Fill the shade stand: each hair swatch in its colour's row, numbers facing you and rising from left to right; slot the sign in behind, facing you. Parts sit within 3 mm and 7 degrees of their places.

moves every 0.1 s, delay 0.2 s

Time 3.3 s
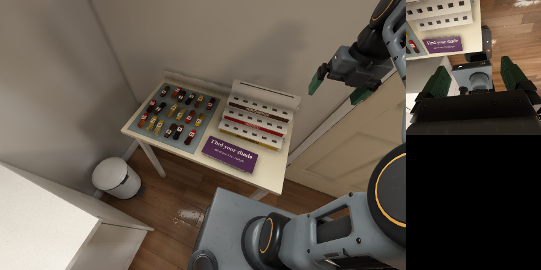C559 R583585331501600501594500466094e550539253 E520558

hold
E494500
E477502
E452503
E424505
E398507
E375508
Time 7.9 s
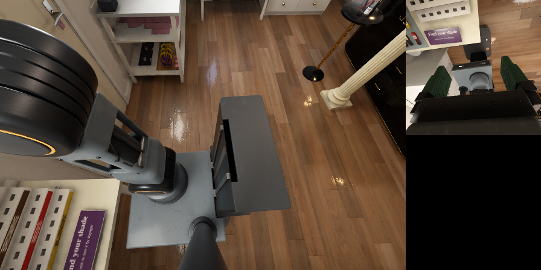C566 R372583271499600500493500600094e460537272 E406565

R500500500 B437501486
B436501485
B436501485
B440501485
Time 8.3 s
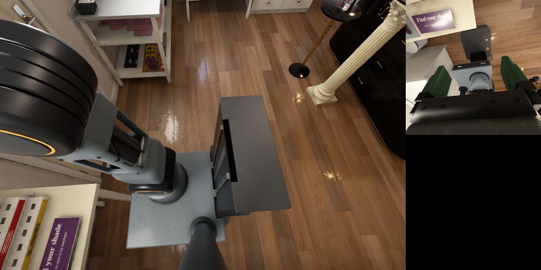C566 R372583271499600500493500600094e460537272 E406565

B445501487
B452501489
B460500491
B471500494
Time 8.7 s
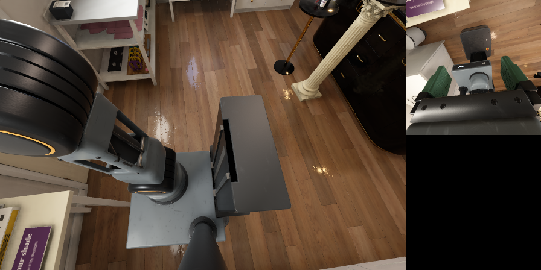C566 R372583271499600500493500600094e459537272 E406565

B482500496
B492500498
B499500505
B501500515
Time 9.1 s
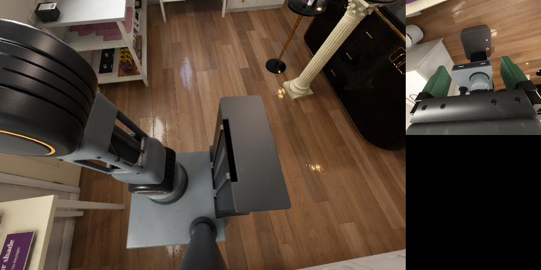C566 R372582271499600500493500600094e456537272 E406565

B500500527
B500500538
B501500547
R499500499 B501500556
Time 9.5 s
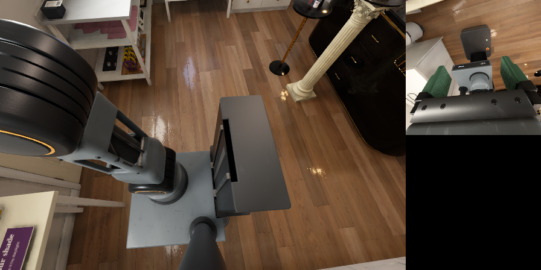C566 R372583271499600500493500600094e456537271 E406565

B500500563
B500500568
R501500500 B500500573
B500500576
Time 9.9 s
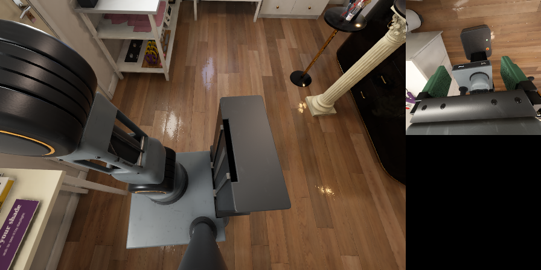C566 R372583270499600500493500600094e456537271 E406565

B500500577
B500500577
B500500575
B500500572
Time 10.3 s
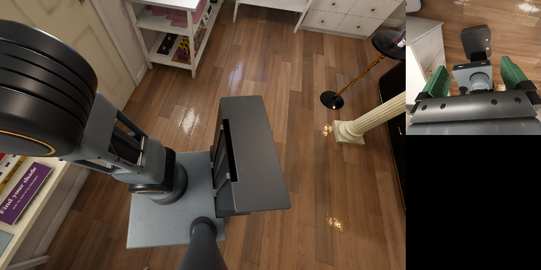C566 R372583270499600500493500600094e456537271 E406565

B500500567
B500500560
B500500551
B500500543
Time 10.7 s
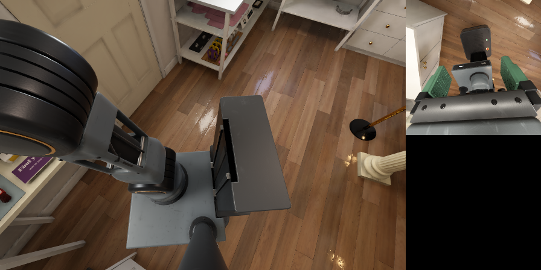C566 R372583270499600500493499600094e456537271 E406565

B500500534
B500500523
R500500501 B500500511
B502500503
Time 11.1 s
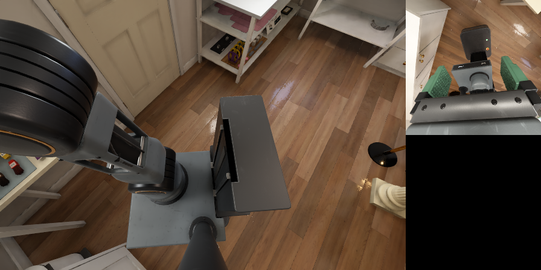C566 R372583270499600500493499600094e456537272 E406565

B508500499
R499500500 B517500498
B526500498
B534500497
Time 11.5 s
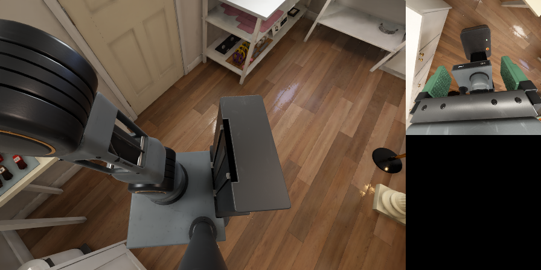C566 R372582270499600500493500600094e455537272 E406565

B541500497
B548500497
B555500496
B560500496
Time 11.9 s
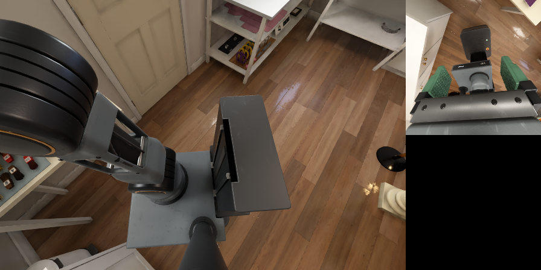C566 R372582271499600500493500600094e453537272 E406565

B563500496
B565500496
B568500496
B569500496
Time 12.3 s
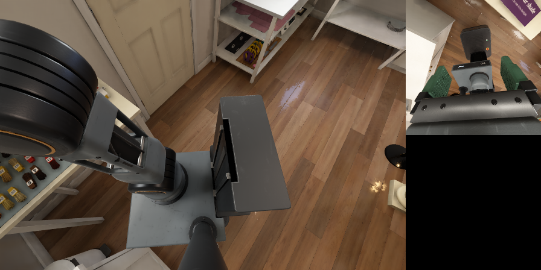C566 R372583271499600500493500600094e453537272 E406565

B567499496
B565499496
B562500498
B559500499
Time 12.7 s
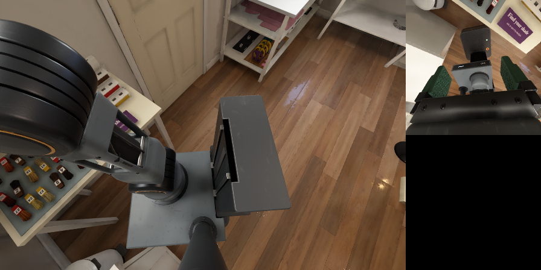C566 R372583271499600500493500600094e453537272 E406565

B553500497
B547500497
B540500498
B532500498
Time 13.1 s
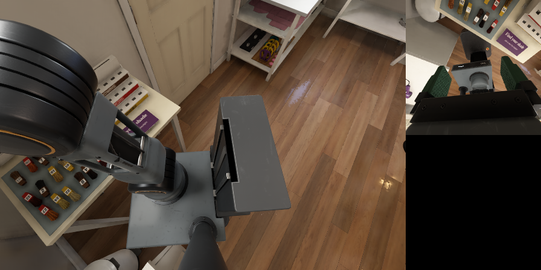C566 R372583271499600500493500600094e454537272 E406565

B523500498
B515500499
hold
hold
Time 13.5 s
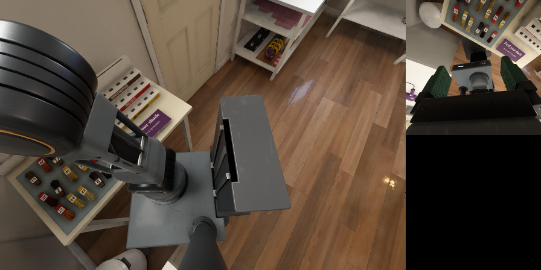C566 R372583271499600500493500600094e456537272 E406565

hold
hold
hold
E506497
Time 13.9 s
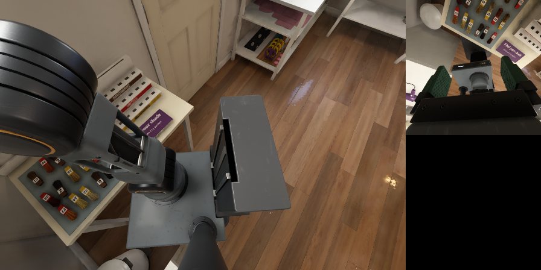C566 R372582271499600500493500600094e456537272 E406565

E527487
E559473
E592458
E615448
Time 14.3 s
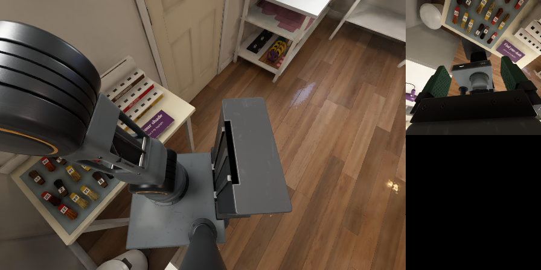C565 R374583278499600500499500600094e459538274 E410564

E623444
E614448
E590459
E555475
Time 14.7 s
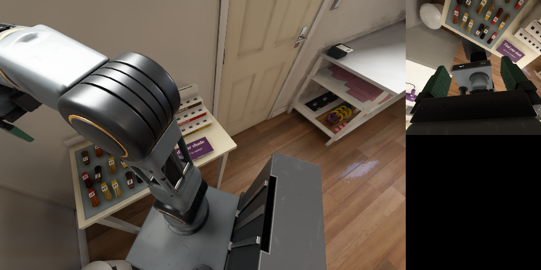C552 R410587328500600501546500589094e483542285 E438551

hold
hold
hold
hold
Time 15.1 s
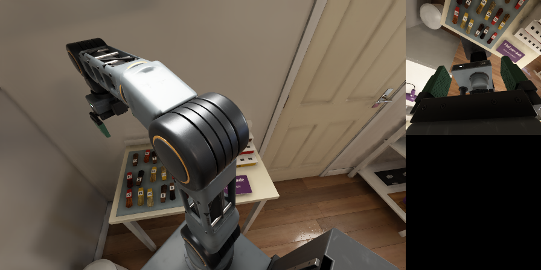C546 R437590346500600501566500575094e497544286 E452544

hold
hold
R497501505499495499460
R492505511497489498460
R486519517495482497460
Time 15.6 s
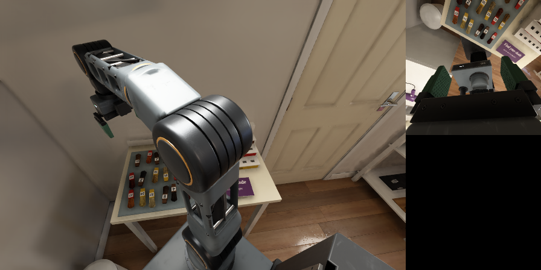C545 R437590347500600500564500577094e496544287 E452544

R482535519494474496500
R480545521494469497500
R479549522494466499460
R480551522494465501460
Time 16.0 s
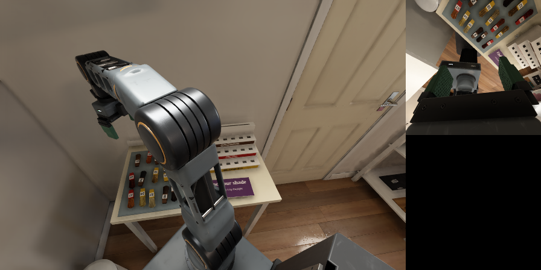C545 R430603355507599493532504595078e485548299 E452544

R480552523495464503467
R481552523496464504500
R482553522496464504500
R482553522497463505500
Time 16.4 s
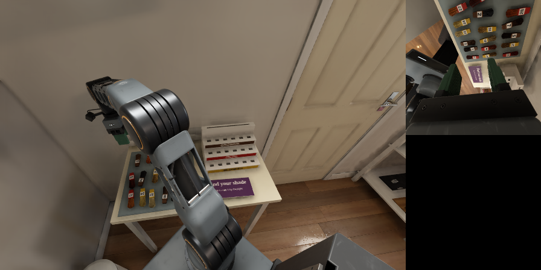C545 R421626365510599489477513596042e473557312 E452544

R483553523497463506500
R484553523498463506500
R485553523499463507500
R486553523500463507500
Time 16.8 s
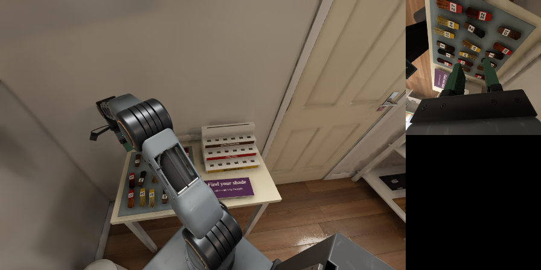C545 R413650375510599489428514568036e462571323 E452544

R487553524501463507500
R487554525502464507500
R488552524503466507500
R491545521503472506500
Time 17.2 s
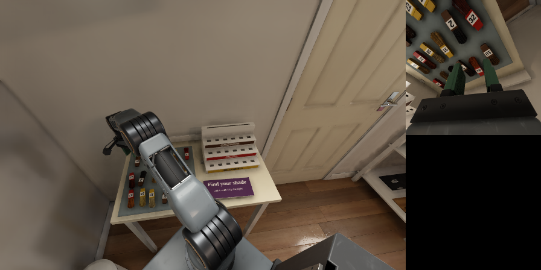C545 R407674385505600493402506517036e456588333 E452544

R494537518503479504500
R496528513503487503500
R497518509502494502500
R499508505501498501500
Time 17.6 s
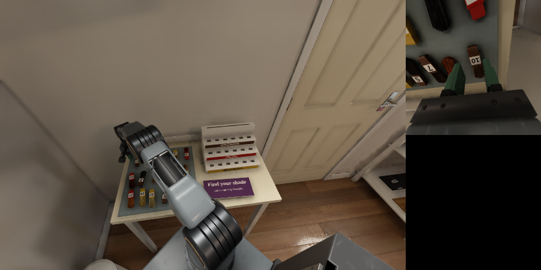C545 R404691393501600497401501484036e453603338 E452544

hold
hold
hold
hold
R499507499
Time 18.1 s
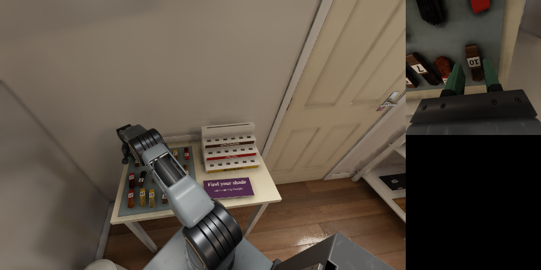C545 R403694394500600498402500482036e453605338 E452544

R498513498501499500500
R498512498
R499508499500500500478
R500505500
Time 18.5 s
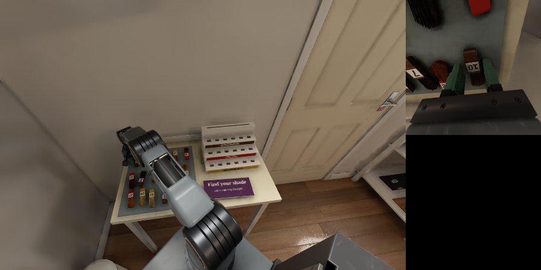C545 R403698394500600499402500481036e452608338 E452544

R500503501
hold
hold
hold
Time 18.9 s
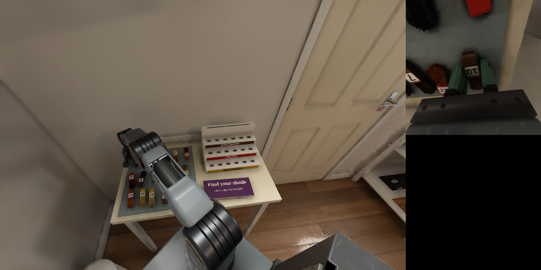C545 R403699394500600499402500481023e452609339 E452544

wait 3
R500489500
R502477501500503501500
R512470504496513502500
R523469507491524503500
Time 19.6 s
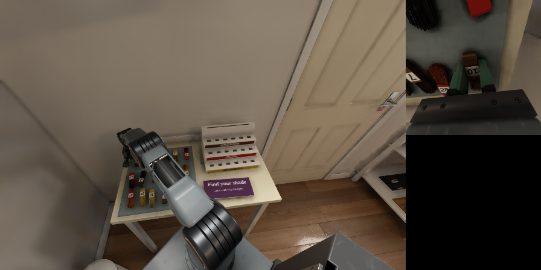C545 R403696394500600499402500482023e453605338 E452544

R529472507488532504500
R531476505487536505500
R531479503486537505500
R530481503485537504500
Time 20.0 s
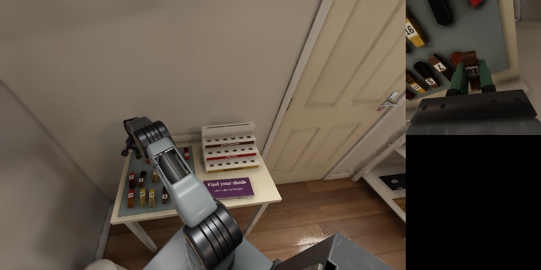C545 R413683396491599487403494522023e462595341 E452544

R529483502484536504500
R528484501484535504500
R527483502483535504500
R526483503483535504500
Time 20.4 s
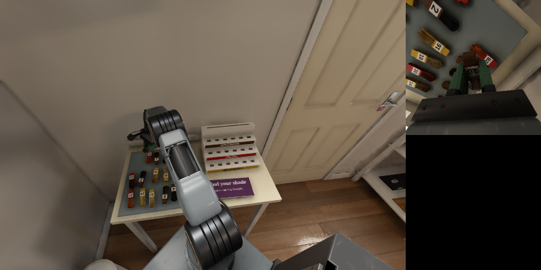C545 R426675397473593474431500572023e474587344 E452544

R525484503482535504500
R525484503482535505500
R525484504481534505500
R525484505480533505500
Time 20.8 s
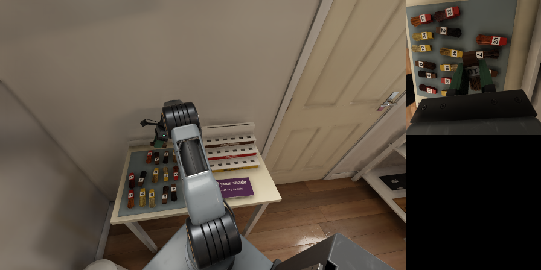C545 R438668399452583471478520595023e485581344 E452544

R525485506480533506500
R526485506480533507500
R527485507479532508500
R527485508478531509500
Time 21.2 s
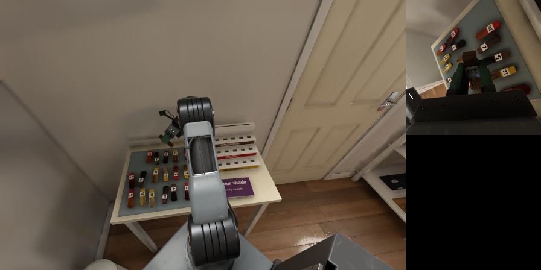C545 R449661401431570479523549584023e495576343 E452544

R528486509478531510500
R530486510478531510500
R532486511478530512500
R533487511478530513500
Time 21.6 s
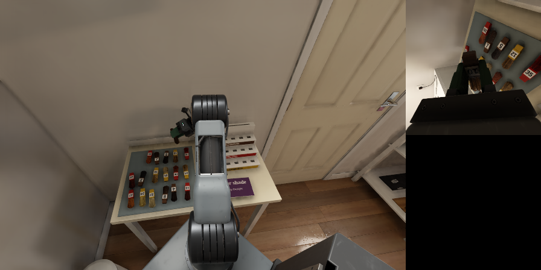C545 R462654405416554496547576544023e505573341 E452544

R535488511478529514500
R537489511479529516500
R539490511479528518500
R541491510480527519500
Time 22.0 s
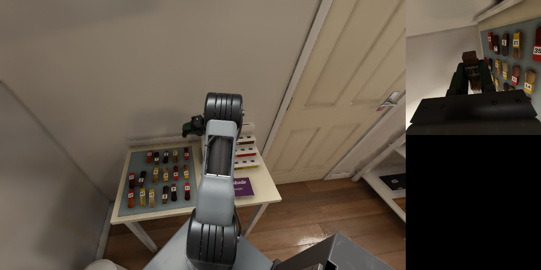C545 R477648410410538521538592493023e514571339 E452544

R544492509480527520500
R546493509481527521500
R549495508482527522500
R551497506483527524500
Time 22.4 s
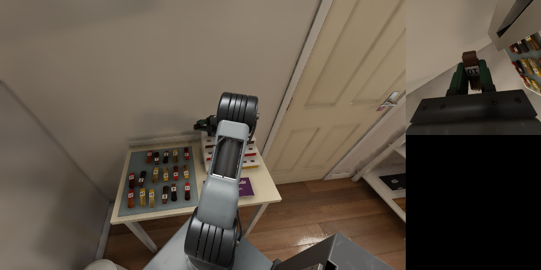C545 R496644414416523549498589455023e522570336 E452544

R554499504484526525500
R556501503486525526500
R558504501488526528500
R559507499489526528500
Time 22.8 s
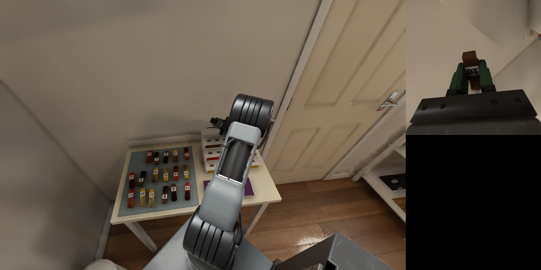C545 R520643417435511575447565445023e531571333 E452544

R561512497491525528500
R560517497493524528500
R551522500496521524500
R539524502498516519500
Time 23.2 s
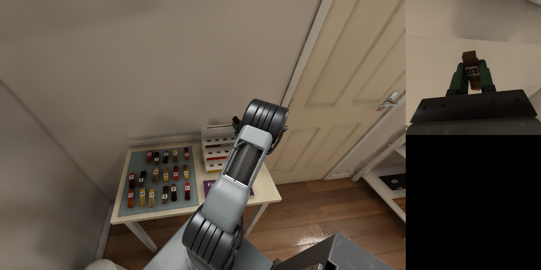C545 R547647416466502594409525466023e540576332 E452544

R524522505499510511500
R510518508499505505500
R502510506
hold
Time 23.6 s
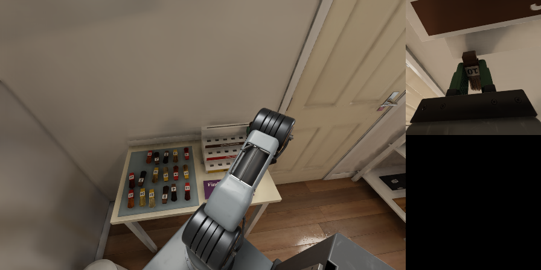C545 R562657418486499599401500486023e544585336 E452544

R499500500
hold
hold
R500500500
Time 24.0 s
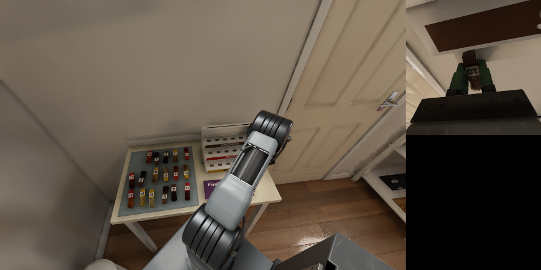C545 R562659419486499599401500486023e544585336 E452544

R500501500
R500504500
R499505500
R499505500499500499500
R499505500
